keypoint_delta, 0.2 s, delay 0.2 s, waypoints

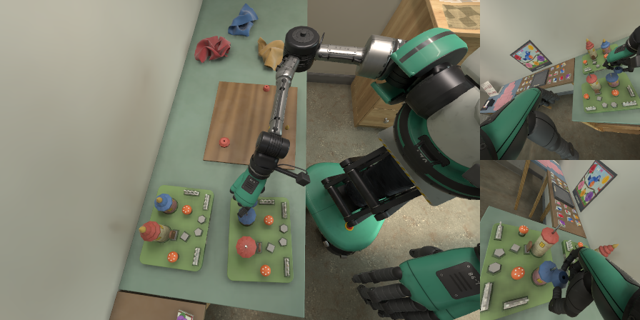R 11 654 137, 1 100 1, -60 1 -80, 20, tips 17 23 107, 17 70 107, 7 45 62, -10 43 56, -22 42 51. L 247 436 -28, 0 100 0, 92 0 39, 96, tips 15 12 123, 21 -106 124, 4 -106 125, -13 -107 122, -28 -104 102. Base. Camera 797, -3 92 39, 100 3 0

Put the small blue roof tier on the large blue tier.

R486514469488500488506499511t501506497i501492497m500499501r500499500l501499501 L500500500 B500500500
